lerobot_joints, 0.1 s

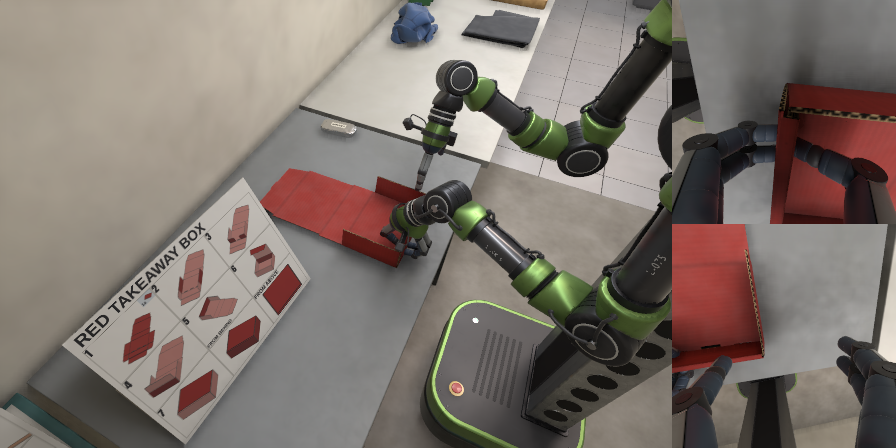R joints -12 0 120 32 -107 116, 434 -108 133, 3 -14 -99, -3 -99 14, 116, tips 0 -67 146, 12 66 146, -12 66 147. L joints -25 -13 112 -14 -61 -153, 419 81 16, 0 -7 -100, 100 -2 0, 4, tips 0 10 128, 12 -11 129, -12 -11 129. Torso joints 636. Base. Camera 305 713 847, 28 -58 -76, -90 -43 0
{"right_j1.pos": -12.1, "right_j2.pos": -0.1, "right_j3.pos": 120.5, "right_j4.pos": 32.2, "right_j5.pos": -106.9, "right_j6.pos": 116.3, "right_grip.pos": 92, "right_thumb_x.pos": 0.0, "right_thumb_y.pos": -67.2, "right_thumb_z.pos": 145.9, "right_index_x.pos": 11.5, "right_index_y.pos": 65.7, "right_index_z.pos": 146.4, "right_middle_x.pos": -11.5, "right_middle_y.pos": 65.8, "right_middle_z.pos": 146.6, "left_j1.pos": -24.7, "left_j2.pos": -13.2, "left_j3.pos": 111.7, "left_j4.pos": -13.8, "left_j5.pos": -60.5, "left_j6.pos": -152.6, "left_grip.pos": 3, "left_thumb_x.pos": 0.0, "left_thumb_y.pos": 10.0, "left_thumb_z.pos": 128.3, "left_index_x.pos": 11.5, "left_index_y.pos": -10.7, "left_index_z.pos": 128.6, "left_middle_x.pos": -11.5, "left_middle_y.pos": -10.7, "left_middle_z.pos": 128.7, "t1.pos": 636.0, "forward.pos": 0.0, "left.pos": 0.0, "turn_left.pos": 0.0}

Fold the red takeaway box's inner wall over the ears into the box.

{"right_j1.pos": -12.0, "right_j2.pos": 0.1, "right_j3.pos": 120.5, "right_j4.pos": 32.1, "right_j5.pos": -107.5, "right_j6.pos": 116.3, "right_grip.pos": 92, "right_thumb_x.pos": 0.0, "right_thumb_y.pos": -67.2, "right_thumb_z.pos": 145.9, "right_index_x.pos": 11.5, "right_index_y.pos": 65.6, "right_index_z.pos": 146.5, "right_middle_x.pos": -11.5, "right_middle_y.pos": 66.5, "right_middle_z.pos": 146.7, "left_j1.pos": -25.5, "left_j2.pos": -15.7, "left_j3.pos": 113.7, "left_j4.pos": -13.5, "left_j5.pos": -60.0, "left_j6.pos": -152.9, "left_grip.pos": 0, "left_thumb_x.pos": 0.0, "left_thumb_y.pos": -6.7, "left_thumb_z.pos": 116.3, "left_index_x.pos": 11.5, "left_index_y.pos": 1.5, "left_index_z.pos": 121.7, "left_middle_x.pos": -11.5, "left_middle_y.pos": 2.2, "left_middle_z.pos": 121.6, "t1.pos": 636.2, "forward.pos": 0.0, "left.pos": -0.1, "turn_left.pos": 0.0}
